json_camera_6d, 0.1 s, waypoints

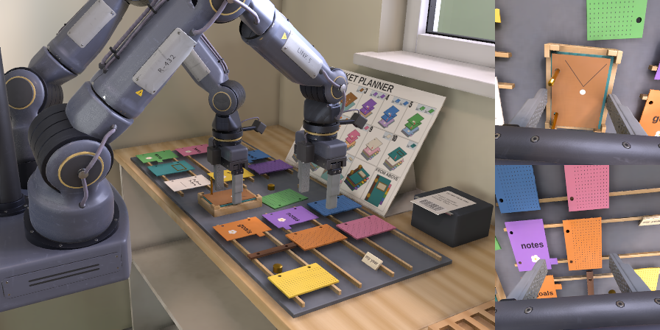R 140 58 1112, -1 94 35, 49 31 -82, 83. L -46 62 1288, -1 94 35, 49 31 -82, 79. Base. Camera 552, 1 -94 -35
{"right": {"position": [0.140, 0.058, 1.112], "rotation": [0.874, -0.161, 0.458, 0.486, 0.306, -0.819], "gripper": 0.083}, "left": {"position": [-0.046, 0.062, 1.288], "rotation": [0.874, -0.162, 0.458, 0.485, 0.306, -0.819], "gripper": 0.079}, "base": [0.000, 0.000, 0.000]}

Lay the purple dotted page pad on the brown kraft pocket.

{"right": {"position": [0.140, 0.058, 1.112], "rotation": [0.879, -0.160, 0.450, 0.477, 0.310, -0.822], "gripper": 0.083}, "left": {"position": [-0.046, 0.041, 1.280], "rotation": [0.879, -0.160, 0.450, 0.477, 0.310, -0.822], "gripper": 0.079}, "base": [0.000, 0.000, 0.000]}
